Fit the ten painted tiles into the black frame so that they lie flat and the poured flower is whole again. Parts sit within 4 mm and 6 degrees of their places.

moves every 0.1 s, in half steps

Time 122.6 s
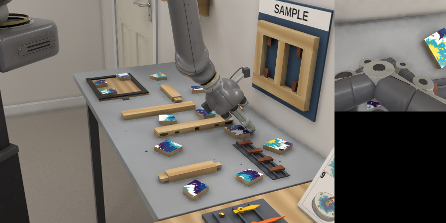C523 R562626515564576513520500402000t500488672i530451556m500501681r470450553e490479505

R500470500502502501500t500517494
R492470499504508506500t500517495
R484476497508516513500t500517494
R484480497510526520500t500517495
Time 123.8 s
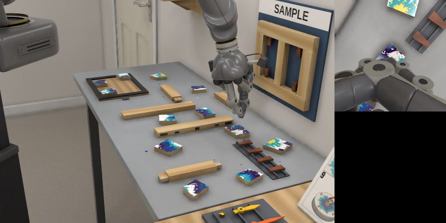C523 R554613514525597495447510416000t500488672i530451556m500501681r470450553e478467521

R488484498496536518500t500517494e491520547
R488484498496526513500t500517495e491512533
R488484498495518509500t500517494e491504520
R491492497t500517495e494502511
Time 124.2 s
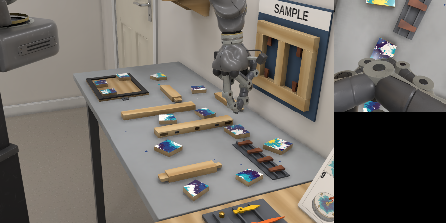C523 R550609513510599488426500433000t500488672i530451556m500501681r470450553e476469528

Rt500517494e498502506
Rt500517495
Rt500517494
Rt500513496i500534473m500481347r500537472
Rt500502503i500509487m500458368r500511485
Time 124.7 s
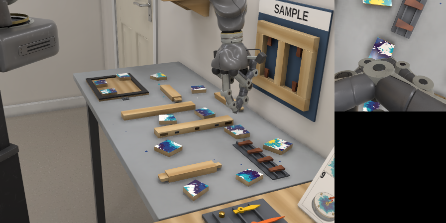C523 R550609513510599488425499434000t500488672i530451556m500501681r470450553e475469529

Rt500472512i500496535m500437416r500495532
Rt500443511i500518594m500464468r500514591
Rt500431506i500583626m500524503r500575627
Rt500447496i500664582m500602516r500656593
